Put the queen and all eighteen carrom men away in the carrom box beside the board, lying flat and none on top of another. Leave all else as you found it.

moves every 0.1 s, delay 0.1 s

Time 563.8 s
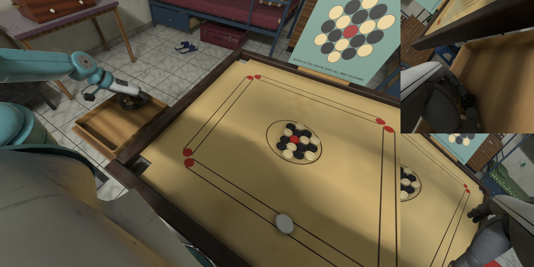C554 R601567263500600500567500574096t515488623i521606624m504606625e615552187 L436619369500600500407500463014t517474606i517433608m506456565e388536307

Li501505498m500499499
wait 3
Lt500499500i501504499
Li500501500
Lt500501500i500499500
Lt500502500i500499500
Lt500502500i500498500
Lt499503500i499497500
Lt499504500i499496500
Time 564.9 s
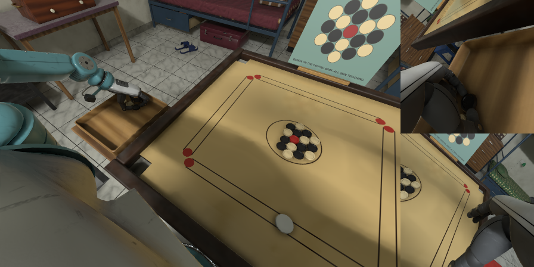C554 R601567263500600500567500574096t515488623i521606624m504606625e615552187 L436620369500600500407500463017t517476607i517432607m506455564e388536307

Lt499503500i499496500
Lt500501500i500496501
hold
hold
hold
L501497500
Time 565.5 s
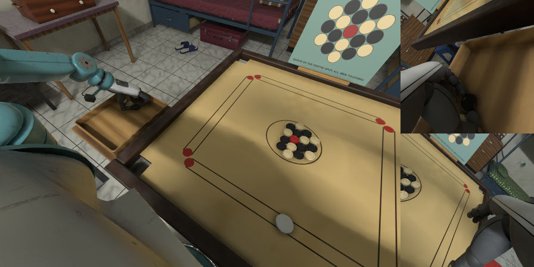C554 R601567263500600500567500574096t515488623i521606624m504606625e615552187 L436619369500600500407500463022t517479607i517427608m506455564e388536307

L501493500
L500487500i499500500m500501503
L500480500m500501505
L501472500i500501500m500500506
L503466499m500500506
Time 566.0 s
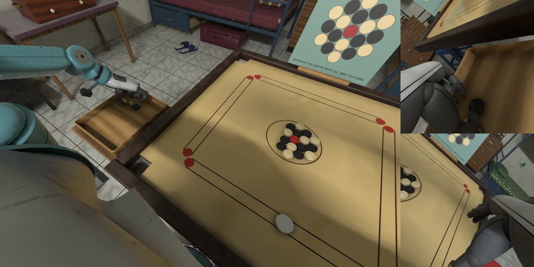C554 R601567263500600500567500574096t515488623i521606624m504606625e615552187 L436611369500600500407500463022t517479607i516427608m506456569e386534304

L512462497m500500505e495496491
L523461495
L536469493
L545481490500499500500m500500501
L551489489
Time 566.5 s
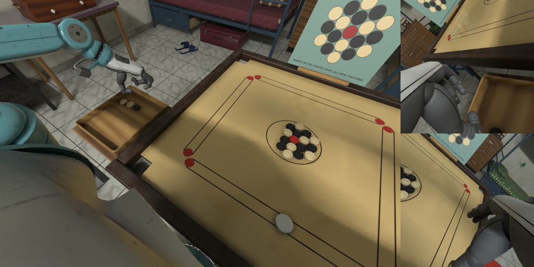C554 R601568263500600500567500574096t515488623i521606624m504606625e615553187 L451595366500600500407500463022t517479607i517427608m506456574e386532304

L552494489500499499500t500502500i500498500
L553497489
L553498488500498500500
L553499488500498500500
L553499489500498499500
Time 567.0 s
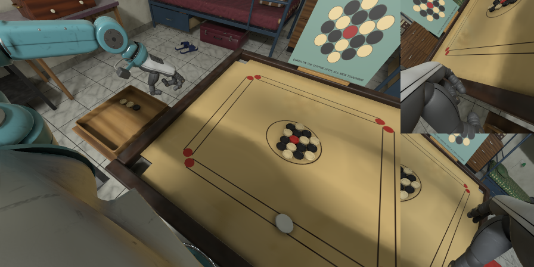C554 R601568263500600500567500574096t515488623i521606624m504606625e615553187 L479593360499600500408500460025t517481607i517425608m506456574e395534317

L553500489500498499500
L553500488500498500500
L552500489500498500500e537507529
L552500489500498499500
L552499490500498499500
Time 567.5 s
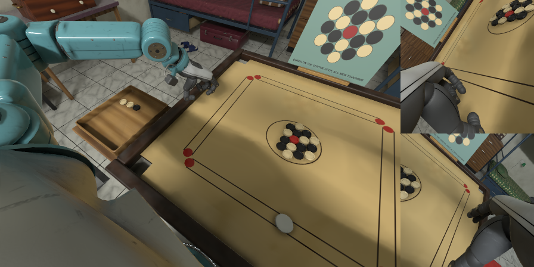C554 R601568263500600500567500574096t515488623i521606624m504606625e615553187 L507593354500600500410500457025t517481607i517425608m506456574e413539332

L552500489500498500500
L552500489500498500500
L552500490
L552500490501498500500
L553500489
